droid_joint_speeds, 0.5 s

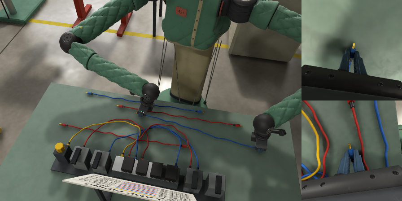R joints 72 33 -96 117 -115 97 -14, 608 -71 874, 4 -26 -97, -99 -17 0, 12. L joints 78 82 -104 119 -116 79 -41, 552 560 874, -3 26 -97, 99 10 0, 12. Torso joints 755. Base. Camera 1284 293 1991, -55 -25 -79, -41 91 0

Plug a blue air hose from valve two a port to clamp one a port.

[0.07, -0.02, 0.07, 0.07, 0.11, 0.08, 0.03, 1.00, 0.07, 0.03, 0.09, 0.09, 0.07, 0.14, -0.02, 1.00, 0.001, 0.000, 0.000, 0.000]
